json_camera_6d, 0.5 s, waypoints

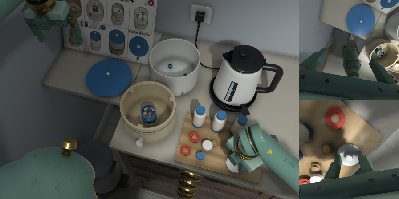R 292 211 887, 6 50 86, 52 72 -46, 40. L -264 -180 780, 6 50 86, 99 9 -12, 110. Camera 919, -6 -50 -86
{"right": {"position": [0.292, 0.211, 0.887], "rotation": [0.852, -0.475, 0.220, 0.521, 0.721, -0.458], "gripper": 0.040}, "left": {"position": [-0.264, -0.180, 0.780], "rotation": [0.141, -0.859, 0.492, 0.988, 0.093, -0.122], "gripper": 0.110}}

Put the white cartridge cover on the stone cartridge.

{"right": {"position": [0.292, 0.212, 0.889], "rotation": [0.852, -0.476, 0.219, 0.521, 0.721, -0.457], "gripper": 0.027}, "left": {"position": [-0.264, -0.180, 0.780], "rotation": [0.141, -0.859, 0.491, 0.988, 0.093, -0.122], "gripper": 0.110}}
